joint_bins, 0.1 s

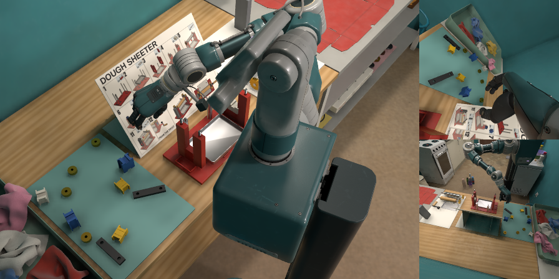R joints 65 81 -85 126 64 -33 -14, 457 -216 230, 33 -11 -94, 49 87 6, 42, tips 15 18 125, 23 75 126, 7 75 125, -10 40 67, -21 39 60. Torso joints 841. Base. Camera -39 460 1220, 25 -55 -80, -91 -41 0

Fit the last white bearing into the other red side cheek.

130 114 125 125 110 122 149 111 128 128 128 128 128 128 128 128 128 128 128 128 128 128 128 130 128 128 128
